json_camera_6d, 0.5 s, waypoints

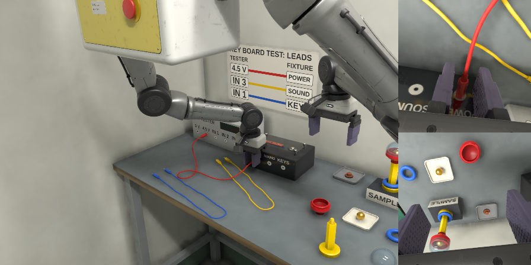R 350 4 970, 7 92 39, -69 -24 68, 94. L 184 99 1300, 10 90 42, -75 -21 63, 26. Camera 655, -7 -92 -39
{"right": {"position": [0.350, 0.004, 0.970], "rotation": [-0.723, 0.313, -0.616, -0.688, -0.240, 0.685], "gripper": 0.094}, "left": {"position": [0.184, 0.099, 1.300], "rotation": [-0.653, 0.383, -0.654, -0.750, -0.208, 0.627], "gripper": 0.026}}

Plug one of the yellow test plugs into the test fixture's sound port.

{"right": {"position": [0.350, 0.004, 0.970], "rotation": [-0.723, 0.313, -0.616, -0.688, -0.240, 0.685], "gripper": 0.094}, "left": {"position": [0.156, 0.067, 1.259], "rotation": [-0.425, 0.416, -0.804, -0.901, -0.107, 0.421], "gripper": 0.046}}
